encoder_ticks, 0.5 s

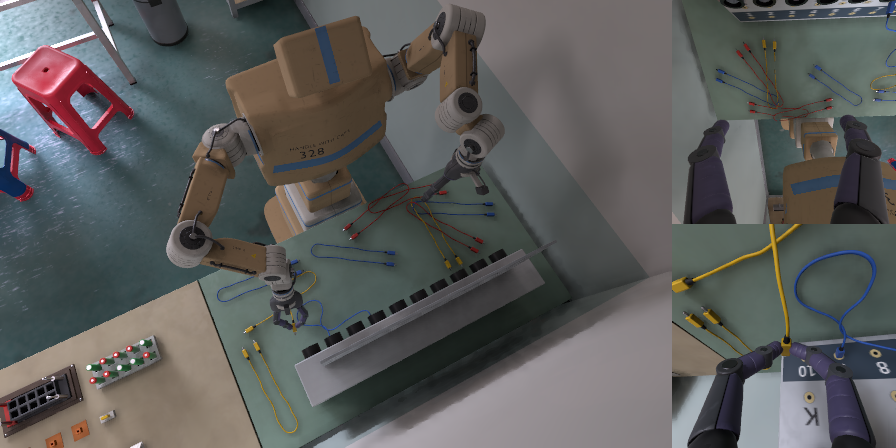R joints 107 39 -124 109 -59 -26 80, 486 -323 885, 49 -13 -86, 25 97 0, 6, tips 0 -9 145, 0 14 145. L joints 159 2 -146 83 -54 73 -111, 394 193 1197, 0 0 -100, 0 -100 0, 126, tips 0 75 146, 0 -74 147. Torso joints 487. Base. Camera 663 -278 2144, -31 16 -94, 45 89 1
3262,2492,635,3287,1381,1747,2963,6,0,-9,145,0,14,145,3862,2071,384,2988,1437,2879,782,126,0,75,146,0,-74,147,487,0,0,2048

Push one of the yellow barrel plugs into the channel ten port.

3179,2458,638,3098,1552,1816,2680,0,0,7,137,0,-10,132,3862,2071,384,2988,1437,2879,782,126,0,75,146,0,-74,147,487,0,0,2048
